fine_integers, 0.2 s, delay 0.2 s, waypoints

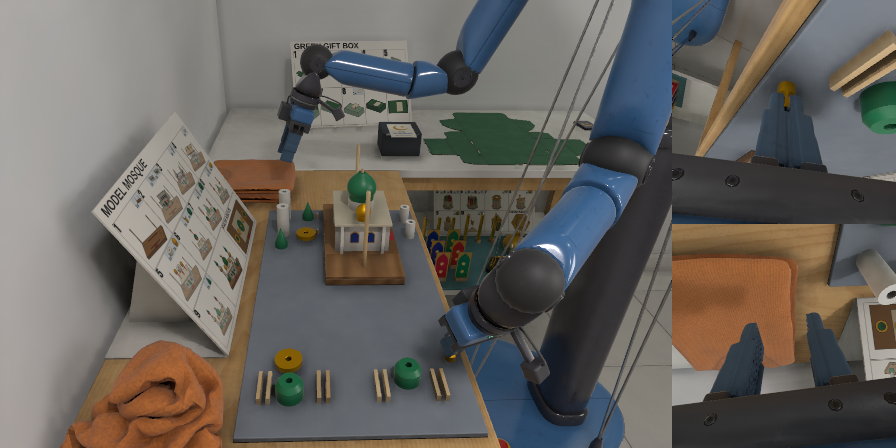R 624 -196 128, 34 6 -94, -17 98 0, 40. L 343 360 38, 17 -44 -88, 93 36 0, 3. Base. Camera 556 904 574, -4 -86 -51, -100 4 2
62383,-19589,12796,-2419,27845,441,3967,34332,36033,3828,15337,22351,-3819,333,0,0,0

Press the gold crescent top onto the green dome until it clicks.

62408,-19577,12776,-2420,27849,438,3967,34712,34869,6573,15336,22358,-3796,0,5,-10,-6
